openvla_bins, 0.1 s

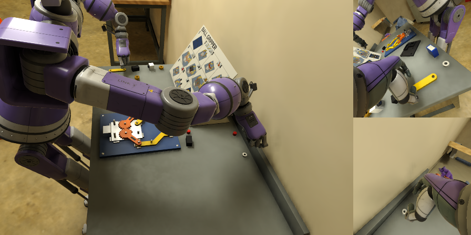R 279 86 863, 11 61 78, 50 65 -58, 17, tips 17 25 106, 17 69 107, 6 44 74, -10 40 66. L -289 -272 1236, -10 70 70, -28 -70 66, 17, tips 17 -24 107, 17 -70 107, 6 -44 74, -10 -41 66. Base. Camera 1575, 10 -71 -70

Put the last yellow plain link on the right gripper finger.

128 129 129 129 128 129 45 128 128 128 128 128 128 128 128 128 128 128 128 128 128 128 128 128 128 47 128 128 128 128 128 128 128 128 128 128 128 128 128 128 128
